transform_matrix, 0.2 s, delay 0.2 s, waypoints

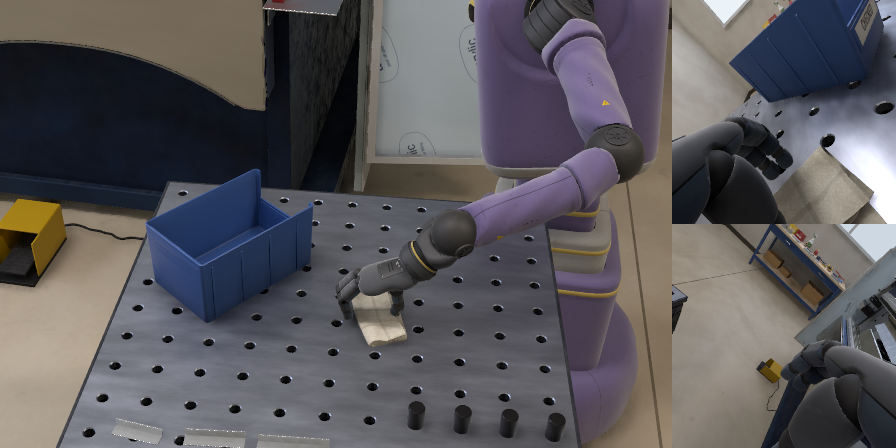R 412 37 1143, 0 0 -100, 100 0 0, 83, tips 17 -11 104, 26 92 107, 7 92 107. L 342 725 820, 14 1 -99, -94 -31 -14, 63, tips 17 5 104, 26 -73 107, 7 -73 107. Camera 217 1809 1815, 13 -79 -60, -98 -18 2
right matrix: -0.001 1.000 0.003 0.412 1.000 0.001 -0.001 0.037 -0.001 0.003 -1.000 1.143; gripper: 0.083; thumb: 0.017 -0.011 0.104; index: 0.026 0.092 0.107; middle: 0.007 0.092 0.107
left matrix: 0.306 -0.941 0.142 0.342 -0.951 -0.308 0.014 0.725 0.031 -0.139 -0.990 0.820; gripper: 0.063; thumb: 0.017 0.005 0.104; index: 0.026 -0.073 0.107; middle: 0.007 -0.073 0.107

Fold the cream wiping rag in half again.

right matrix: 0.000 1.000 -0.001 0.412 1.000 0.000 -0.001 0.037 -0.001 -0.001 -1.000 1.143
left matrix: 0.306 -0.941 0.145 0.339 -0.952 -0.307 0.015 0.725 0.030 -0.142 -0.989 0.814; gripper: 0.050; thumb: 0.016 -0.008 0.105
